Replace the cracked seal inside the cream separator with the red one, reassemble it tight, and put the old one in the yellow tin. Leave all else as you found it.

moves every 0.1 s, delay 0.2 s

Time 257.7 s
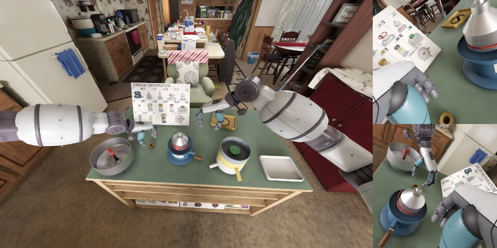C545 R536621365500600501407499536056t521520653i530596655m506596654e643594284 L446658370500600500444500417060t521482653i530402654m506402655e350552286 E500545

R517507503500495499500 L500509500500496500500e501507501
R508503501 L500504499
hold
hold
hold
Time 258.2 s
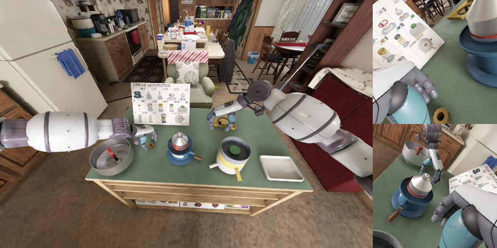C545 R547625366500600500403500526056t521520653i530596655m506596654e646593280 L446664370500600500450500413060t521482653i530402654m506402655e351555287 E500545

hold
L500501500
R500500500 L501503500
L501505499
L501507499
L500508499
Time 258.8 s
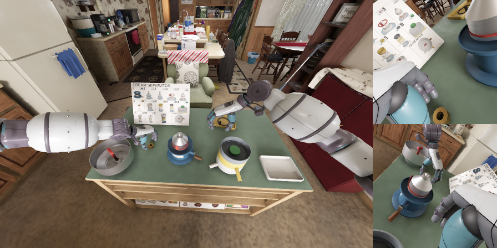C545 R547625366500600500403500526056t521520653i530596655m506596654e646593281 L446664370500600500450500413060t521482653i530402654m506402655e351556287 E500545

L500509499
L501509499
L501508499
L501506499
hold
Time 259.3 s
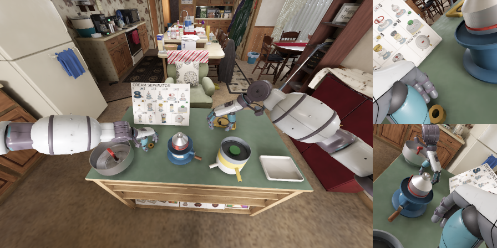C545 R547625366500600500404500526056t521520653i530596655m506596654e646593281 L447669370500600500450500413060t521482653i530402654m506402655e352559288 E500545

L500502499
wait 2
Lt500496500i500503500m500504500
Lt500495500i500505500m500505500
hold
Lt501495500i500505500m500505500
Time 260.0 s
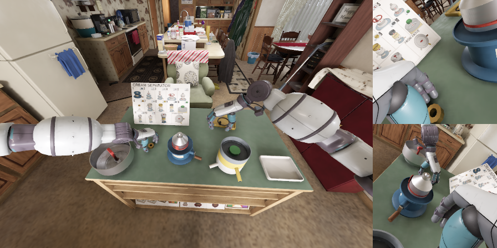C545 R547625366500600500404500526056t521520653i530596655m506596654e645593281 L447669370500600500450500413058t521482653i530403654m506403654e352559288 E500545

Li500505500m500505500
Lt501496500m500505500
Lt500496500i500505500m500505500
Lt500495500i500505500m500505500
L500501500i500505500m500505500
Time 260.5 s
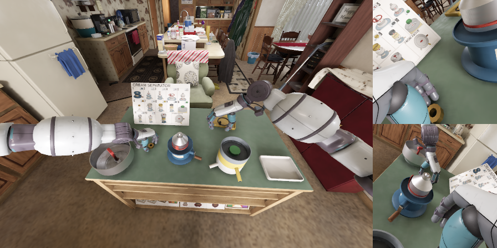C545 R547625366500600500404500526056t521520653i530596655m506596654e645593281 L447669370500600500450500413048t521478653i530409654m506411654e352559288 E500545

L500499499t500495500i500505500m500505500
L500495499t500495500i500505500m500505500
L499492499t500495500i500505500m499500500
L500488500t500495500i500505500
L500488500t500495500i500505500m500498500
